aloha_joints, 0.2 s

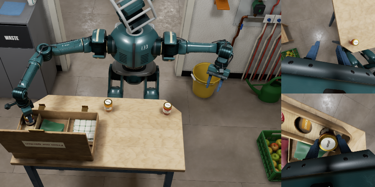R joints 103 72 -113 63 98 -82 45, 452 -593 83, 0 -1 -100, -82 -57 0, 51. L joints 107 91 -71 107 104 -102 -5, 369 440 302, 34 -16 -93, -43 -90 0, 50. Torso joints 375. Base. Camera 1552 27 1586, -66 1 -75, -2 100 3
[1.873, 1.590, -1.238, 1.874, 1.815, -1.786, -0.080, 0.45, 1.797, 1.253, -1.973, 1.093, 1.714, -1.438, 0.781, 0.46, 0.375, 0.000, 0.000, 0.000]

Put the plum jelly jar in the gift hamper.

[1.873, 1.591, -1.238, 1.874, 1.815, -1.786, -0.081, 0.45, 1.777, 1.253, -1.958, 1.092, 1.710, -1.432, 0.781, 0.39, 0.375, 0.000, 0.000, 0.000]
